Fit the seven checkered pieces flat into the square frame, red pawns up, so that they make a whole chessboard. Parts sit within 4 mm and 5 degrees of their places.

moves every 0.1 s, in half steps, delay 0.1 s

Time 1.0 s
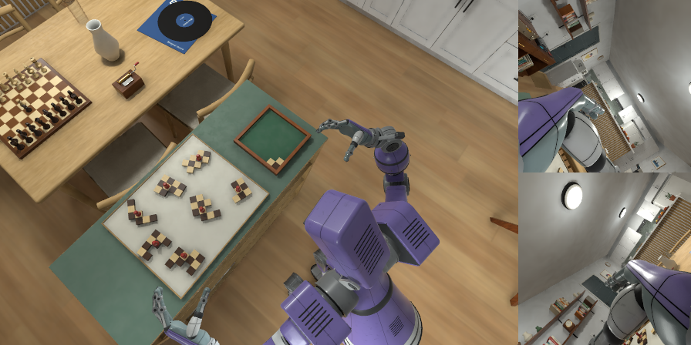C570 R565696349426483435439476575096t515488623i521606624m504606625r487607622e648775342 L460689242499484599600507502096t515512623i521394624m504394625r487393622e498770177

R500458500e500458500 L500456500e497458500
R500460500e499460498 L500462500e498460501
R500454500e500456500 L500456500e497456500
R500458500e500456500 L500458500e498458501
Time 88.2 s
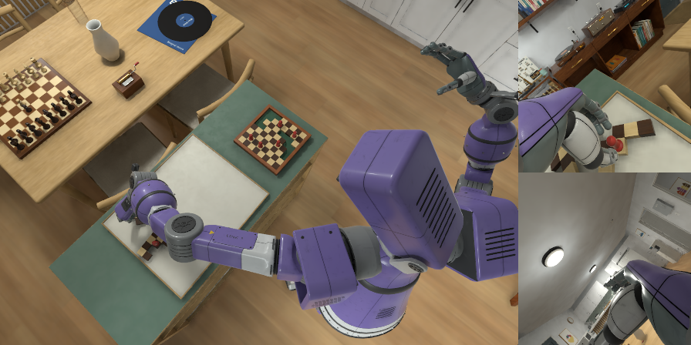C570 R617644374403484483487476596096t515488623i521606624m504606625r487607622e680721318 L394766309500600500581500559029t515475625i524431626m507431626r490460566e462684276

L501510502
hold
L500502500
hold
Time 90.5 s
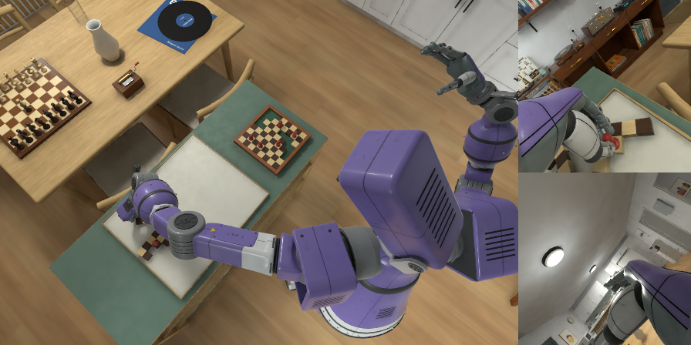C570 R617644374403484483487476596096t515488623i521606624m504606625r487607622e680721318 L394768309500600500581500559008t515466624i524442625m506443625r490461559e462684277

Li499505499
hold
hold
hold
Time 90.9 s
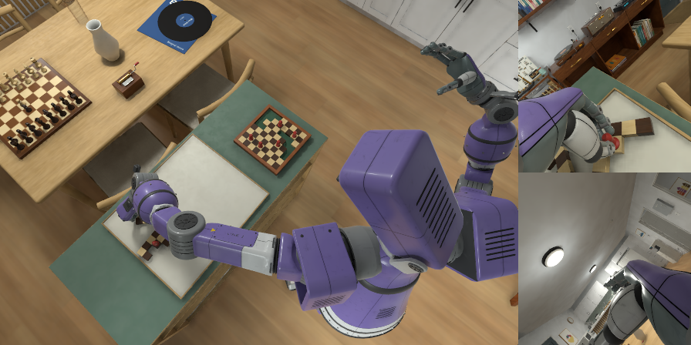C570 R617644374403484483487476596096t515488623i521606624m504606625r487607622e680721318 L394768309500600500581500559008t515465624i524442626m506443625r490462558e462684277

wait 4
L500494500
L500488500
L500474500
L500460500
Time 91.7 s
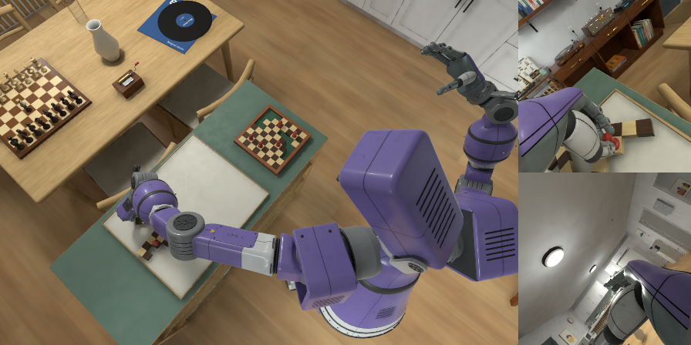C570 R617644374403484483487476596096t515488623i521606624m504606625r487607622e680721318 L394766309500600500581500559008t515465624i524442626m506443625r490462558e461683275

L500450500
L500446500
L500456500
L500468500
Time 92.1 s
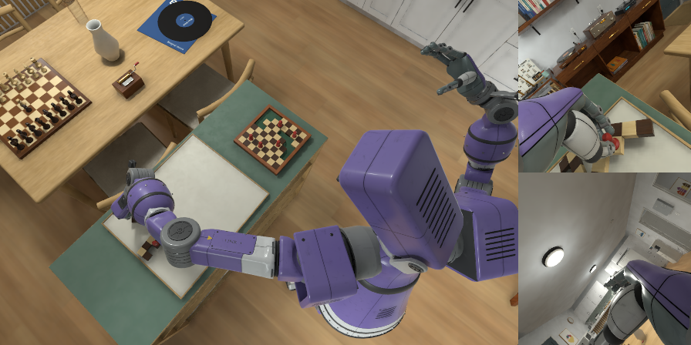C570 R617644374403484483487476596096t515488623i521606624m504606625r487607622e680721318 L394755309500600500581500559008t515465624i524442626m506443625r490462558e460679270

L500486500
hold
hold
L501494502500502500500
L505488504501504502500
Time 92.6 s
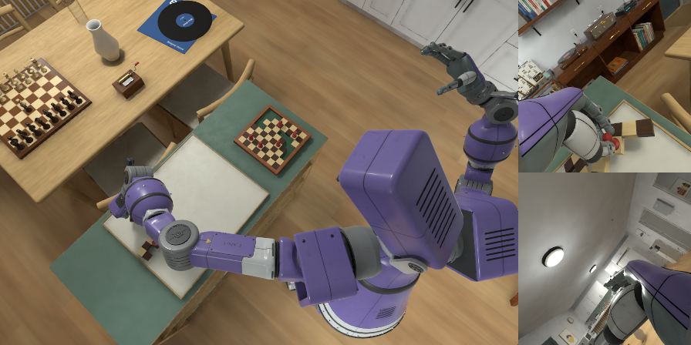C570 R617644374403484483487476596096t515488623i521606624m504606625r487607622e680721318 L394754309500600500581500559008t515465624i524442626m506443625r490462558e460678269

L515480511501512502500
L525476519500522500500
L537480526500532500500
L543492531500538500500
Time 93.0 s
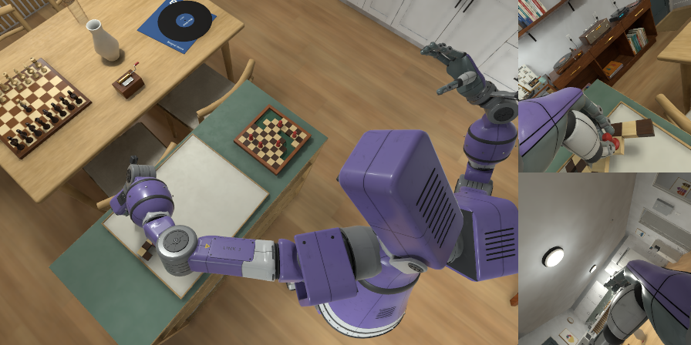C570 R617644374403484483487476596096t515488623i521606624m504606625r487607622e680721318 L398749312499600500587501549008t515465624i524442626m506443625r490462558e459677263

L545500534500540500500
L544500533500540500500
L547500533500540500500
L547500531500540500500
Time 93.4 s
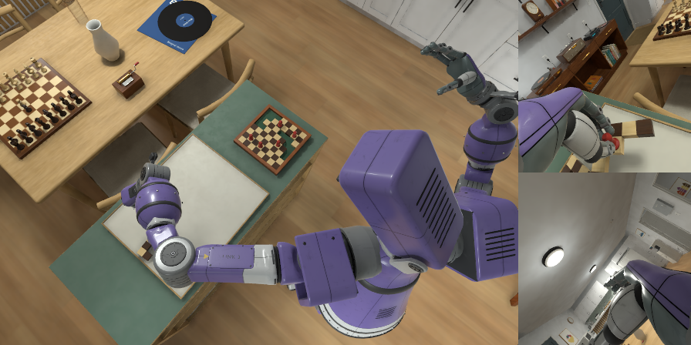C570 R617644374403484483487476596096t515488623i521606624m504606625r487607622e680721318 L407749319499600500597501523008t515465624i524442626m506443625r490462558e459676257

L547500531500540500500
L547500531500540500500
L550500534500540500500
L549500532502540499500
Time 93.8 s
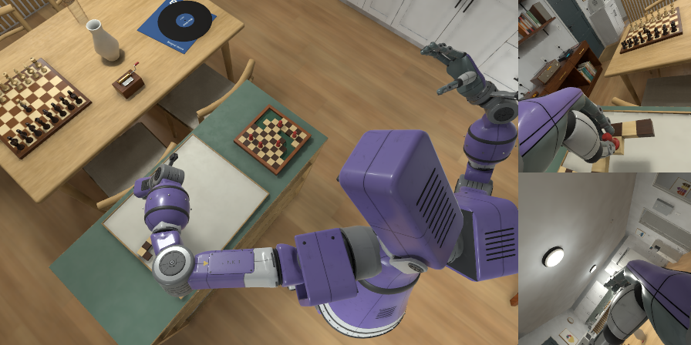C570 R617644374403484483487476596096t515488623i521606624m504606625r487607622e680721318 L417749326498600500600502494008t515465624i524442626m506443625r490462558e460676254

L547500531502540499500
L549500532500542500500
L547500531500540500500
L549500529500540500500
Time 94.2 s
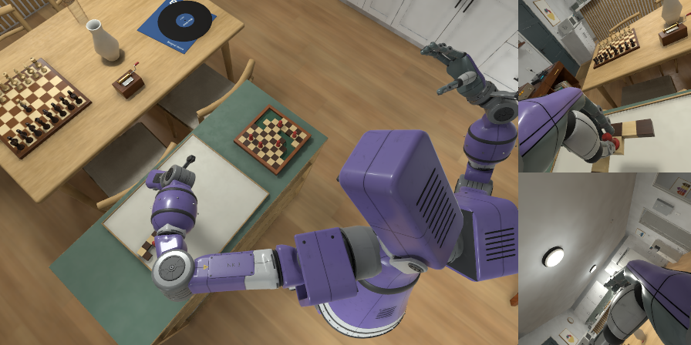C570 R617644374403484483487476596096t515488623i521606624m504606625r487607622e680721318 L427749332498600501594502466008t515465624i524442626m506443625r490462558e460676252

L549500529502540499500
L547498531502540499500
L547500531500540500500
L550500531500540500500
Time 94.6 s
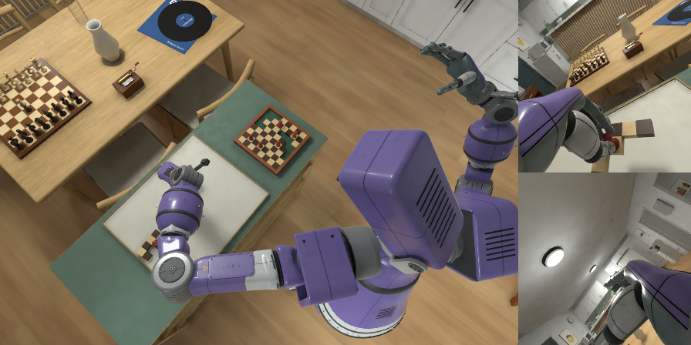C570 R617644374403484483487476596096t515488623i521606624m504606625r487607622e680721318 L437749338499600502580502441008t515465624i524442626m506443625r490462558e460676251

L549500529501540497500
L549498529501542497500
L548500528500540500500
L549500529500540500500
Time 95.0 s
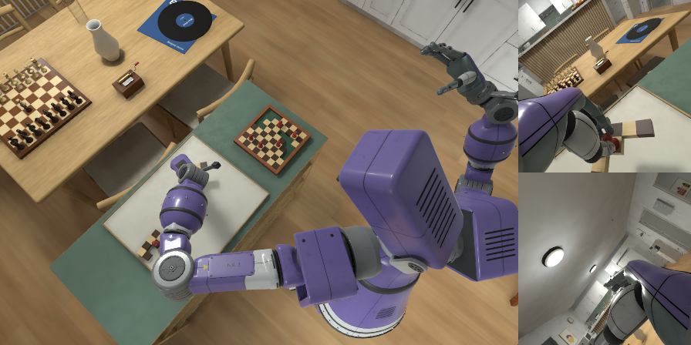C570 R617644374403484483487476596096t515488623i521606624m504606625r487607622e680721318 L447749344500600502560502420008t515465624i524442626m506443625r490462558e460676253

L551500528502540499500
L551500528502540499500
L551500526500540500500
L550500527500540500500
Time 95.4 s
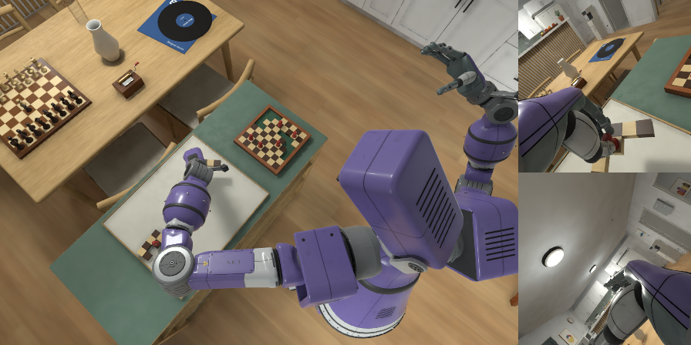C570 R617644374403484483487476596096t515488623i521606624m504606625r487607622e680721318 L458749350500600502535502406008t515465624i524442626m506443625r490462558e460676256

L551500528502540499500
L551502528502540499500e498498528
L551500526500540500500e499494534
L549498525500540500500
